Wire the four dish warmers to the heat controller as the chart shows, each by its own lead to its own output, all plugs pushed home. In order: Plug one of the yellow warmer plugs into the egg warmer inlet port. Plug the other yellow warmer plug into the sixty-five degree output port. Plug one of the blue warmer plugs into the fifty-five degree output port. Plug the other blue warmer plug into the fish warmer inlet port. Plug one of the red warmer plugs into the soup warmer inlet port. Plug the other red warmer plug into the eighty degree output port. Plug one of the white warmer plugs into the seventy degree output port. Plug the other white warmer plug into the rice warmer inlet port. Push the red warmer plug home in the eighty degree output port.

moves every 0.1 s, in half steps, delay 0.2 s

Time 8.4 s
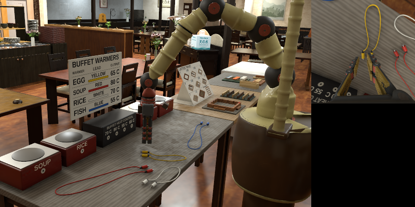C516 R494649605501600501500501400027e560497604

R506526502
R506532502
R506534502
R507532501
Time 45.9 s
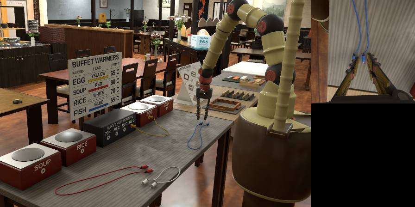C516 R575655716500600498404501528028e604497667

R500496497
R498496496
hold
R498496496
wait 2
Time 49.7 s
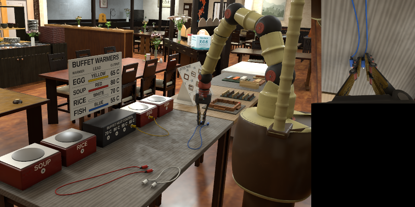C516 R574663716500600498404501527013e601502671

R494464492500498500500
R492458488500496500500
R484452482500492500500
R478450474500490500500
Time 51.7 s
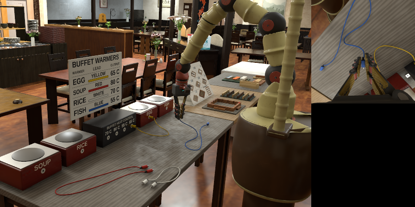C516 R534643674502600499408501461012e585487639

R444502452499474502500
R444504449499474502500
R442506450500474500500
R442508455500474500500
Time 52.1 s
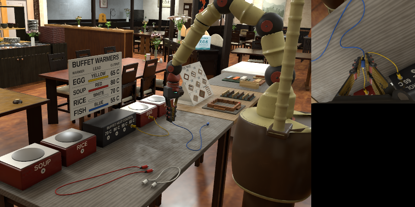C516 R522644664502600499417501445012e579490634

R441508459499474502500
R439508461499474502500
R437508464499474502500
R434510464499474502500
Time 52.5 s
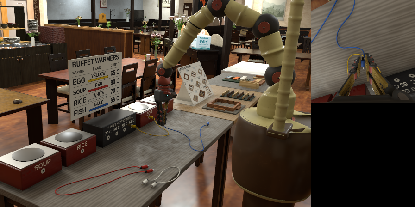C516 R509646655503600500428502431012e571494630

R431514467499476502500
R432516473499478502500
R430518479500480503500
R429516486500482503500
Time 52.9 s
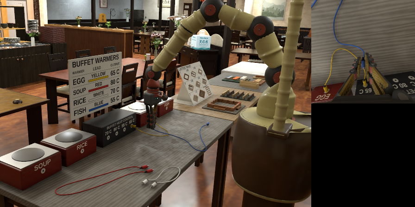C516 R495649648503600500441502419012e562501627

R434514495500486503500
R443512503499488502500
R454508506
R462506508499496502500
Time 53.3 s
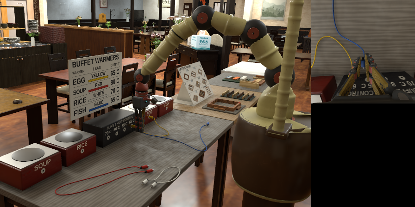C516 R481653647502600500450501414012e555509626

R471502510500498503500
R478500511502498501500
R487500510
R492498506
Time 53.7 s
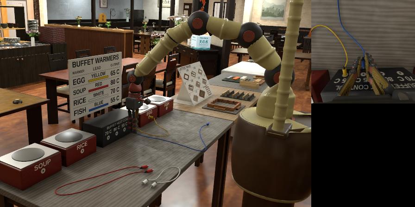C516 R475655648502600500452501412012e551514627

hold
R502496501
hold
hold
hold
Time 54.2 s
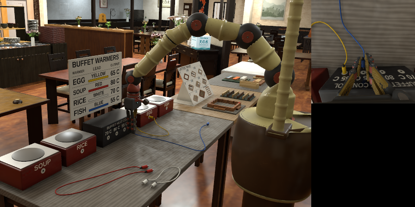C516 R473655649502600500452501412012e550515628

hold
R503496503
R505496504
hold
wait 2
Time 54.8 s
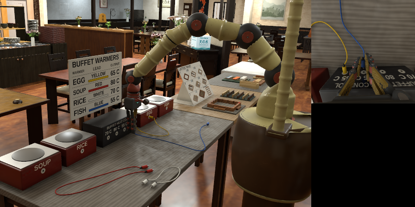C516 R474655650502600500452501412012e550515628

hold
R499496502
R497496503
R495496503
R493494505
R491494505
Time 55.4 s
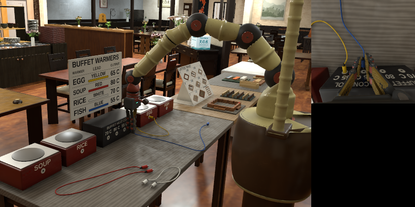C516 R473655650502600500452501412012e550516628

R491496505500498500500
R492498506
R492496506
R493494505
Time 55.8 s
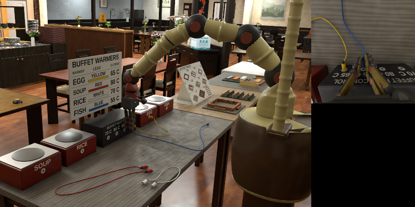C516 R470655651502600500453501412013e549517628

R495494503
R496494505500500503500
hold
hold
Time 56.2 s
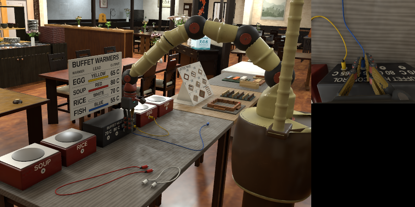C516 R470655652503600500452501412012e548518629

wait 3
R496494505
R495494506
R492492506
R491492508502500504500
R491492508
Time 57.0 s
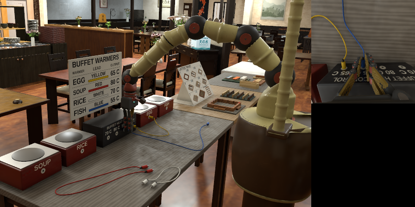C516 R469655652503600500453501412012e548519629

R490492510
hold
R490492510
hold
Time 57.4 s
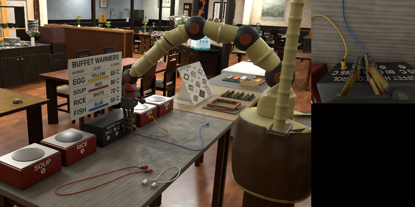C516 R469655652502600500453501412012e548519629

hold
hold
R492492506
R491492508
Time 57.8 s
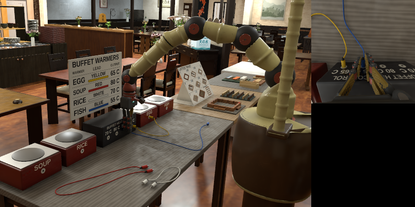C516 R468655652502600500453501412012e548520629

hold
R490492510
hold
hold
hold
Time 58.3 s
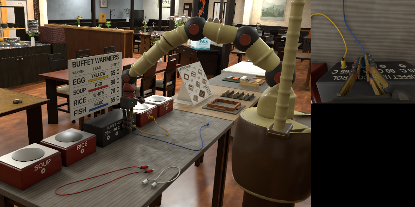C516 R468655652503600500453501412012e547520630

hold
R491492508
R492492506
R495492506
R496492505
R497492503500500503500
R499492502
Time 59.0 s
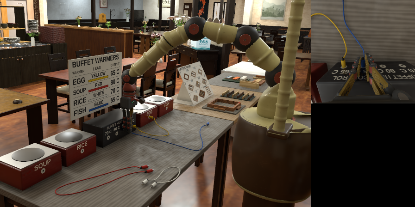C516 R468655652502600500453501412012e548520629

R502492501
hold
hold
R502494501500500500515
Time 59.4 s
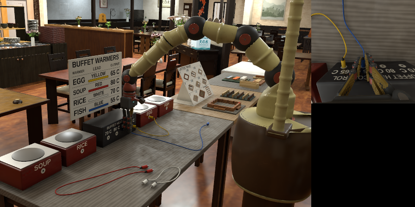C516 R468655652502600500452501412012e548519629

hold
hold
hold
hold
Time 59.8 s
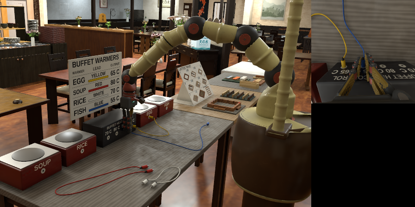C516 R468655652502600500452501412012e548519629

hold
hold
hold
hold
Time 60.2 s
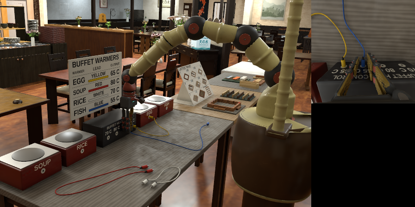C516 R468655653502600500452501412028e548519629

hold
R506490499
R507484498
R510474498
R514468496
R518456494502502501500
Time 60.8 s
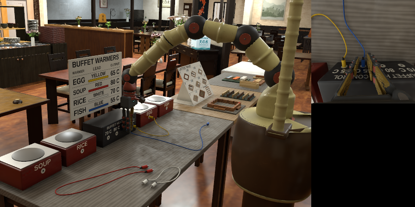C516 R469653652502600500452501412028e549517629

R524448489500506500500
R540450486500512500500
R557462487498520499500
R573480506500526500500
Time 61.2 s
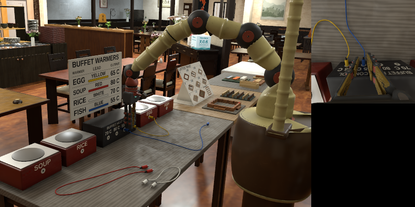C516 R472645651502600500450501413028e554508627

R582492529500530500500
R590498545498530499500
R590498551498530499500
R590498551500530497500
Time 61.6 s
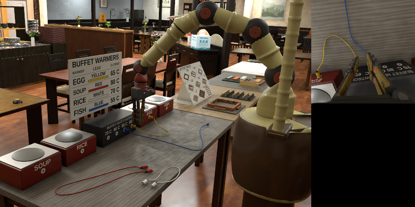C516 R486642653501600500435501424028e563500629

R591498546501530498500
R588498547501528498500
R586496550500528500500
R585496551498528499500
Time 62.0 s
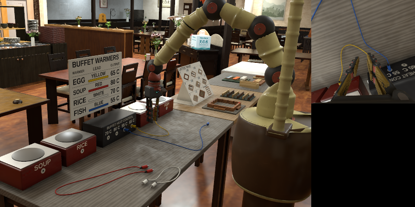C516 R504642663501600499421501439028e572494634

R587498551500528497500
R586498553501528498500
R586498555501530498500
R586498555501530498500
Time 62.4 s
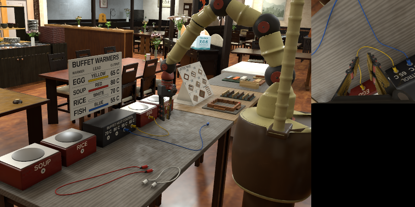C516 R521642673501600498411501455028e580491639

R586498553501528498500
R586500550500528500500
R587502548500528500500
R586504550501528498500
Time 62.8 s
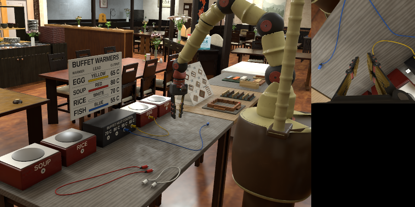C516 R537643684501600498403500474028e589488645

R586504550501528498500
R584506548500528497500
R586506547501528498500
R584510548501528498500
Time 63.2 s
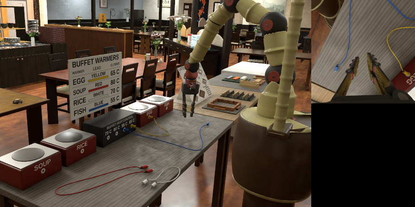C516 R555644694500600498400500494028e597487651

R585512551501528498500
R577516548501526498500
R567518545501524498500
R555520537501520498500
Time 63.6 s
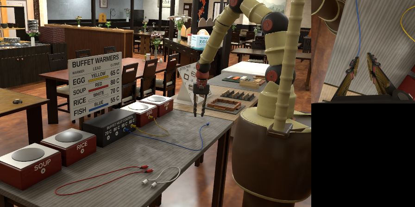C516 R571647705500600497401500513028e605489658

R544522531501516498500
R532526521501512498500
R521526515501508498500
R511520506501504498500
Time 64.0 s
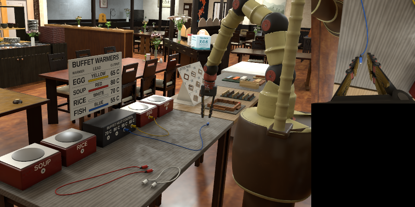C516 R582651712500600497404501526028e609493664

R504510501
R503502497
hold
R501498496
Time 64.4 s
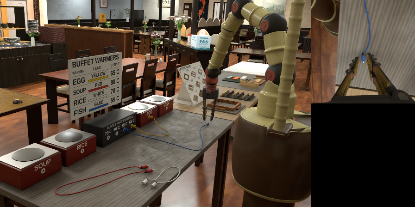C516 R584656714501600497404501529028e608495667

hold
hold
hold
hold
R499496494
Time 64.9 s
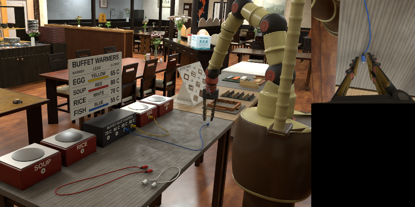C516 R584656714501600498404501529028e608495667

hold
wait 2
R500498497
R500500497
R500504497
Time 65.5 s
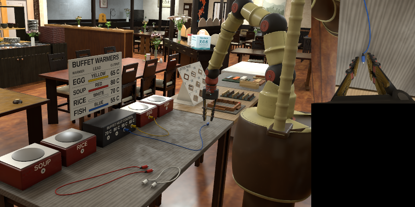C516 R584656713501600498404501529028e608495666

R500508497
R501514496
R501518496500498500500
R501520496
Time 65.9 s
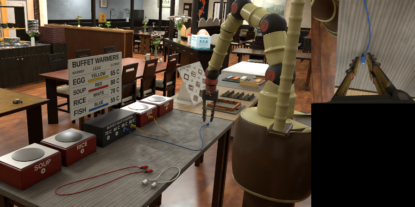C516 R584658713501600498404501529028e607496667

R500518497
R500516497
R501512498
R501508498
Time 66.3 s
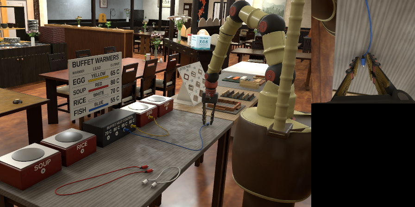C516 R584663713501600497404502528028e606500670

hold
R501502498
hold
hold
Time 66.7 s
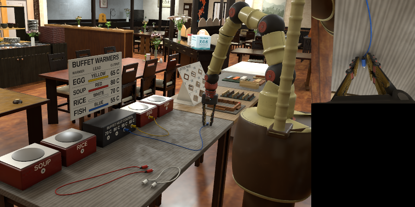C516 R584663713500600497404501528028e606501670

hold
R504500498501500498472
hold
hold
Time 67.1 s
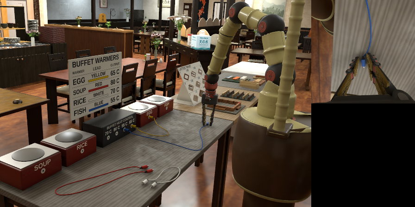C516 R583664713500600497404501528028e606501670

R503502497
Re491498514
hold
hold
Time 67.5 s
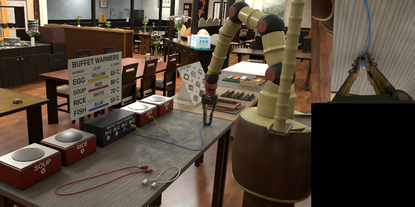C516 R583664713500600498404501528014e606500671

R504500495
hold
hold
R504496495
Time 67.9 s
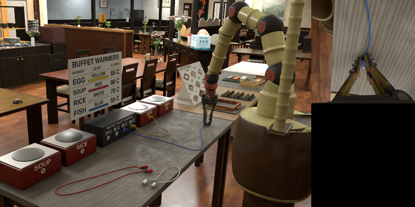C516 R584664713500600498404501528013e606500671

R504492495500498500500
R502482494
R500472497500498500500
R496462502500494500500
R491458508500488500500
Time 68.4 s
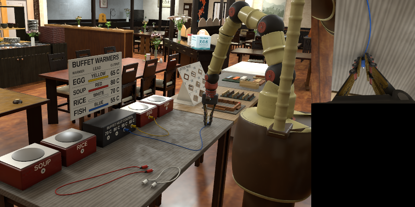C516 R584662713500600498404501528013e607498670

R480458518500480500500
R473462524500474500500
R466468529500468500500
R463474532500466500500
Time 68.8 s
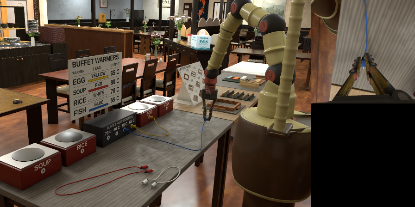C516 R581654715501600498402501518013e607495667

R463482532500464500500
R464484535502462501500
R466492532502462501500
R465494530502462501500
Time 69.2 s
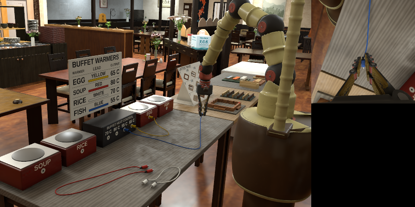C516 R574650722501600498400501494013e604496669

R463498532502462501500
R461498532502460501500
R461500532502462501500
R459496534502462501500
